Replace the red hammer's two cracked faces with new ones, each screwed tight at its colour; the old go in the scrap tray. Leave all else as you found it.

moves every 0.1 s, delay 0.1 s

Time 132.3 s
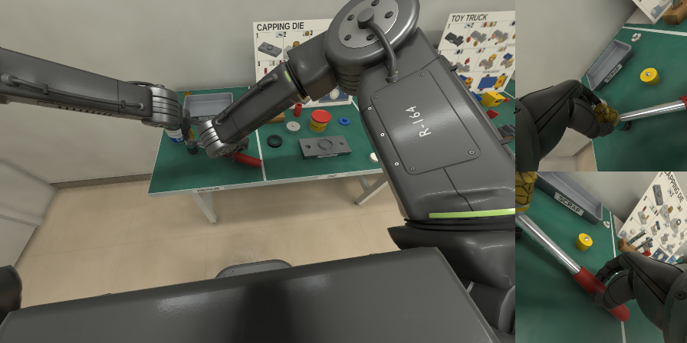C556 R483612342500600500527500596019t512522604i519554606m506554605r491536547l482535543e539524316 L447597350487599503519505402018t512481604i512439606m506462552r492465548l482466544e408512284

L501499500505459499500
L501499499505458499500
L501500499505458500500
L502500499506458500500
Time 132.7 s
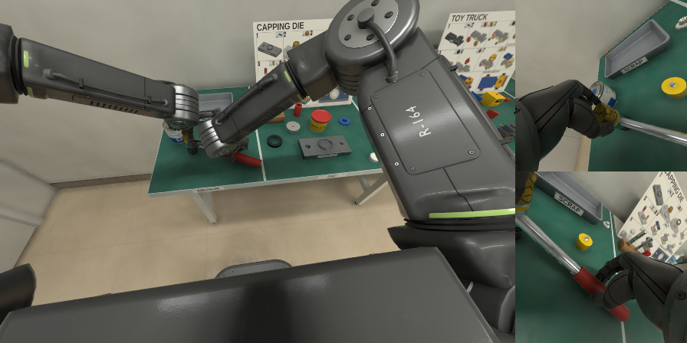C556 R483612342500600500527500596019t512522604i519554606m506554604r491536547l482535543e538524316 L447596350487599503559510420018t513482604i512439606m506462552r492465548l482466544e415514289

L502500499506458500500
L502499499505464499500
L501499499503476500500
hold
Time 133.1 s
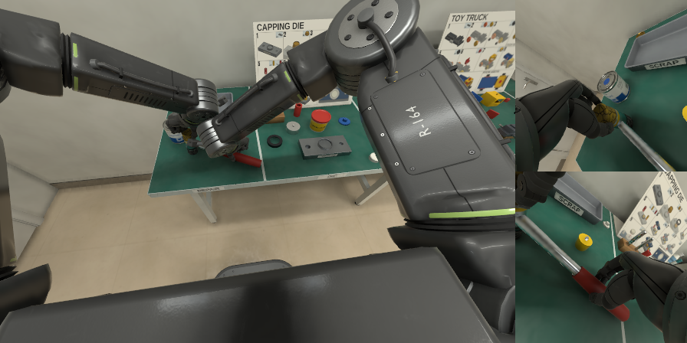C556 R483612342500600500527500596020t512521604i519554606m506554604r491536547l482535543e538524316 L447596350487599503587513452018t512481604i512439606m506462552r492465548l482466544e424515295

hold
hold
hold
hold
hold
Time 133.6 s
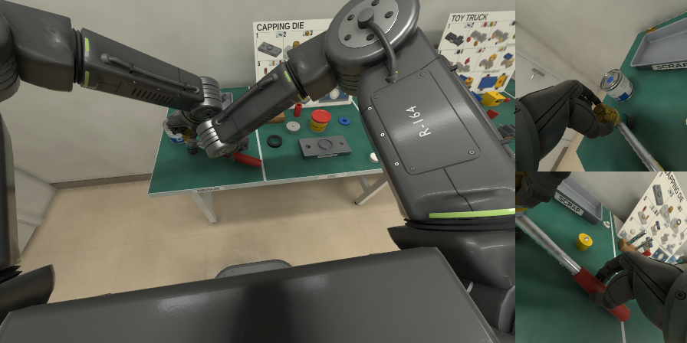C556 R483612342500600500527500596020t512521604i519553606m506553604r491536547l482535543e538524316 L447596350486599503590514458018t512481604i512439606m506462552r492465548l482466544e428514295

hold
L501498499e503497500
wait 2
L501498499
hold
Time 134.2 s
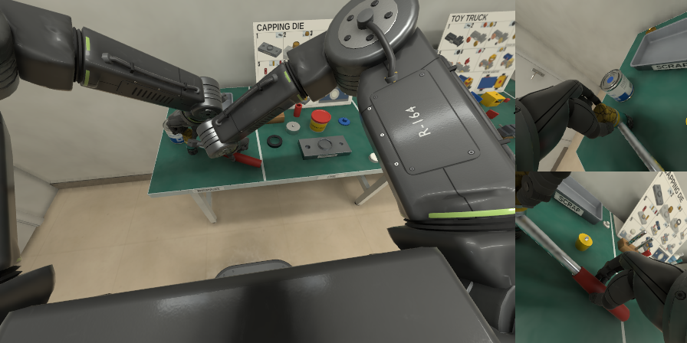C556 R483612342500600500527500596020t512521604i519553606m506553604r491536547l482535543e538524316 L447597350486599503590514458018t512481604i512439606m506462552r492465548l482466544e429513295

L501499499
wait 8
Rt504519495m499495499
R501501500
R501502500 L500499499
hold
R501502500
hold
L501500500
hold
hold
hold
Lt501494499i501507499
Lt500499500i500501500
Lt500501500i500499500
Lt500502500i500499500
